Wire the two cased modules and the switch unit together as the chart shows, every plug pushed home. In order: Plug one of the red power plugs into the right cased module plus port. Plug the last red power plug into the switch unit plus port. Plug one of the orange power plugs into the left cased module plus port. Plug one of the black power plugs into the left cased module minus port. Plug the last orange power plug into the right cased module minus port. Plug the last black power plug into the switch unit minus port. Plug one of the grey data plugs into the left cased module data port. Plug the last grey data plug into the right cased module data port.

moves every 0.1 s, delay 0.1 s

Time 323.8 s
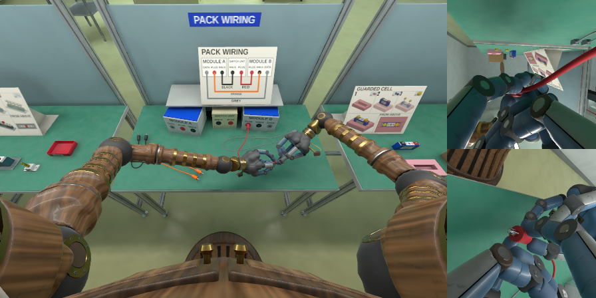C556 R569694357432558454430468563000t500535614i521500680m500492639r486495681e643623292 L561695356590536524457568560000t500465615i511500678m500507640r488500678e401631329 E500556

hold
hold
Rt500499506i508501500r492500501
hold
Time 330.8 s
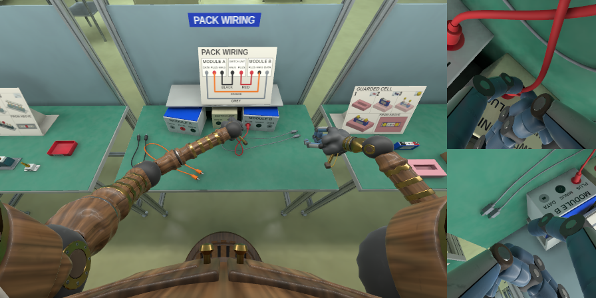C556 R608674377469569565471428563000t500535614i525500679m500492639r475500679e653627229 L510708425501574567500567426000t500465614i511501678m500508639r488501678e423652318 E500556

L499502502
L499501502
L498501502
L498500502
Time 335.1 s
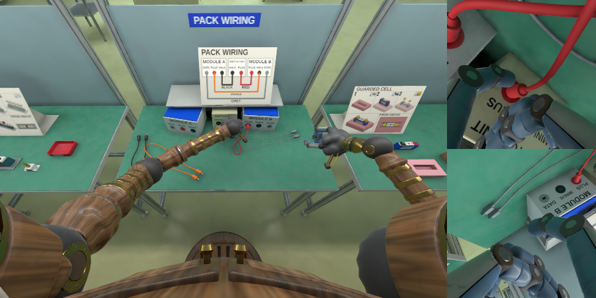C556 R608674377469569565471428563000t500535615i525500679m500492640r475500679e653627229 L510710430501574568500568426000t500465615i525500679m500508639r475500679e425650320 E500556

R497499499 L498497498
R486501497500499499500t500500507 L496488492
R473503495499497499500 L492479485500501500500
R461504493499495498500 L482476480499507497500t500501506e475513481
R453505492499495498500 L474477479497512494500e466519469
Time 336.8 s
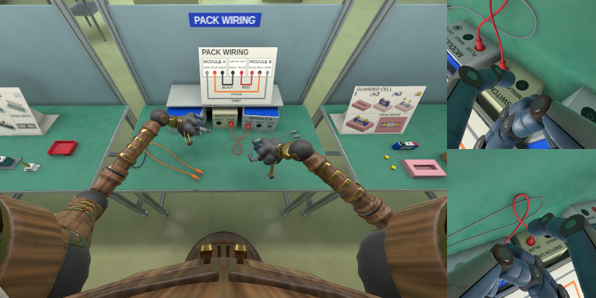C556 R532687366457578547446437555000t500535615i525500679m500493640r475500679e635649263 L469688404567568530467563430000t500465614i525500679m500508639r475500679e378652288 E500556

R448509491498494499500 L464494488497517491500
R449509492498494499500 L465495487497518491500
R449510492499494498500t500500507 L465496488496518492500e491482518
R449511491499494498500 L466497489496517492500e493480522
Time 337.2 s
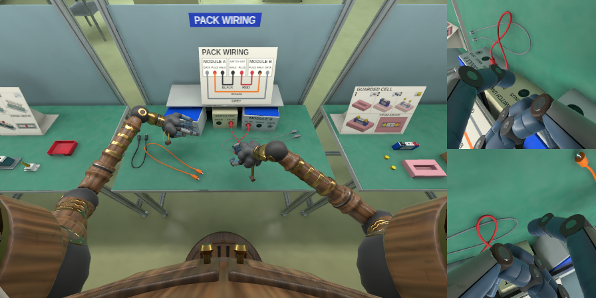C556 R509691362455580540439440552000t500535614i525500679m500492639r475500679e622656276 L454685398581559508458565437000t500465615i525500679m500508639r475500679e373647291 E500556

R449511491498494499500 L466497489496517492500t500501506e496480524
R450511492499494499500 L468497488497517492500e499480526
R451512492499494499500 L470496490498513493500e497479523
R453513492499494499500t500499506 L476497491498509496500e497482518
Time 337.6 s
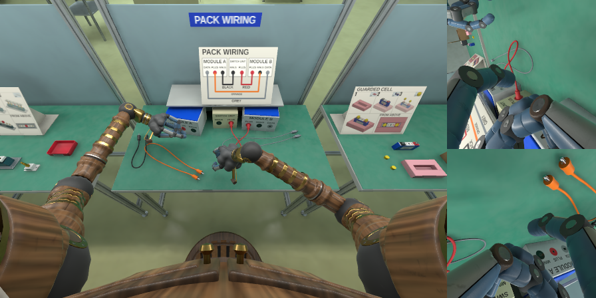C556 R486697358454582534433443547000t500535615i525500679m500493640r475500679e606661286 L440684392586548485452568445000t500465615i525500679m500508640r475500679e371639299 E500556

R459513492499494499500 L486498494498505498500t500500507
R466513493499495500500 L497499497499502500500
R475514496500497500500
R483514497500498500500t500500507
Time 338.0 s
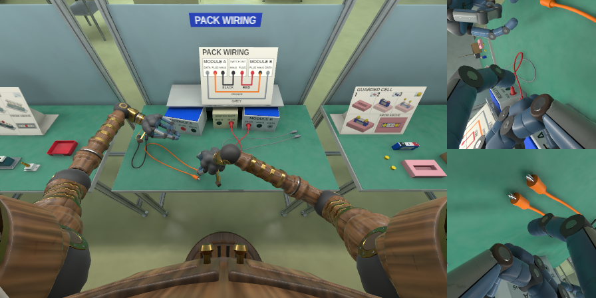C556 R470703355453584528428446543000t500535615i525500679m500492640r475500679e596663292 L435684390587545479451569447000t500465614i525500679m500508639r475500679e371637301 E500556

R492508498
R499502499 Lt500501506
hold
hold
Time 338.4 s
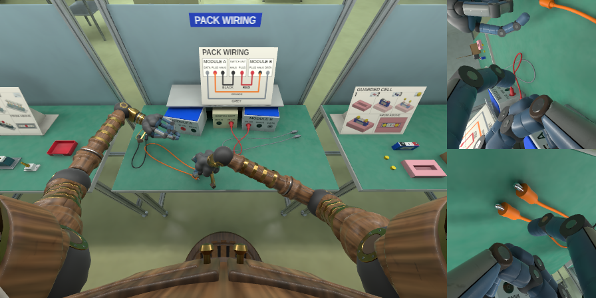C556 R465707355453584527427446542000t500535615i525500679m500492639r475500679e592664293 L435684390586546479450569447000t500465615i525500679m500508640r475500679e371637301 E500556

Rt500499506
Lt500500507
L502498499
R502499499 L503498499
Rt500500507
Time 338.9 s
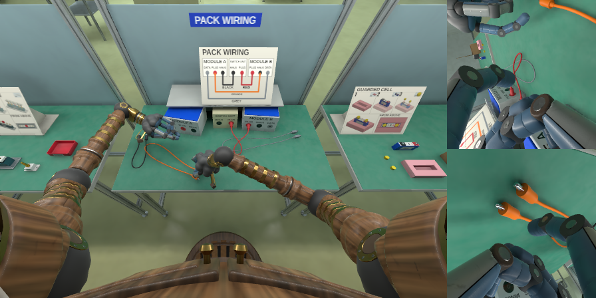C556 R465707355453584527427446542000t500535615i525500679m500492640r475500679e592664292 L435684390586546479450568447000t500465614i525500679m500508639r475500679e371637301 E500556

hold
Lt500501506
hold
R505504497
R512512492500501500500t500499506
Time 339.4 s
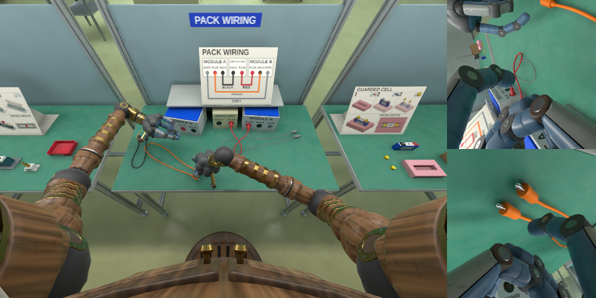C556 R466707355453584527427446542000t500535615i525500679m500493640r475500679e593664292 L435684390586546479450569447000t500465615i525500679m500508640r475500679e371637301 E500556

R515518490500502500500 Lt500500507
R512522491500502500500
R507522494
R503518497t500500507
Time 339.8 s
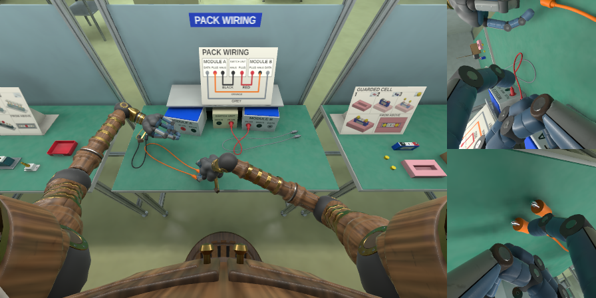C556 R470716352454584528428446544000t500535615i525500679m500492640r475500679e597666285 L435684390586546479450569447000t500465614i525500679m500508639r475500679e371637301 E500556

R500512500
R496506502 Lt500501506
R493501503
R492500504i500501501
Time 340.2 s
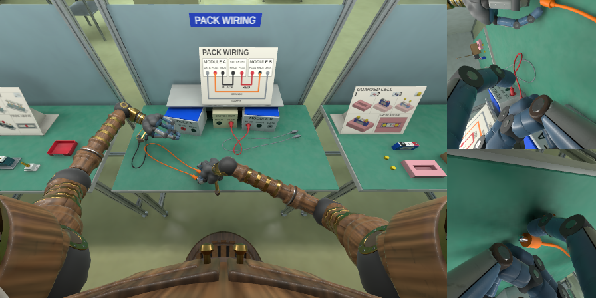C556 R470720352454584528428446544000t500535615i525500678m500492639r476500679e596666285 L435684390586546479450569447000t500465615i525500679m500508640r475500679e371637301 E500556

R492500504t500499506i500501502r498499500
R492500504i501501502 Lt500500507
R494500503i502500502r497498500
Ri503499502r497498501
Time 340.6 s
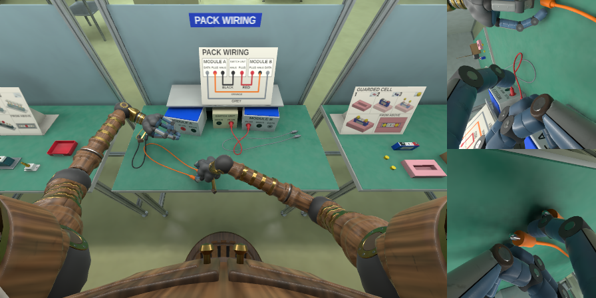C556 R466720354454584528428446544000t500535615i523501679m500492640r475500678e591667287 L435684390586546479450568447000t500465614i525500679m500508639r475500679e371637301 E500556

Rt500500507i504497501
hold
Lt500501506
hold
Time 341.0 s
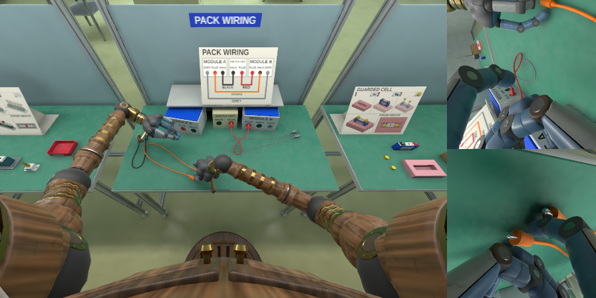C556 R465720355454584528428446544000t500535615i524501679m500492639r474499678e591667287 L435684390586546479450568447000t500465615i525500679m500507640r475500679e371637301 E500556

hold
Rt500499506i498500500r503501501
Ri492499500r508501500 Lt500500507
hold
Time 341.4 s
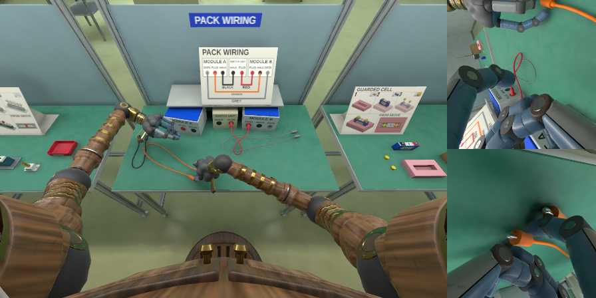C556 R465720355454584528428446544000t500535615i524501679m500492640r475500679e591667287 L435684390586546479450569447000t500465614i525500679m500508639r475500679e371637301 E500556

Ri495499500r505499500
Rt500500507i497499500r504500500
hold
Lt500501506
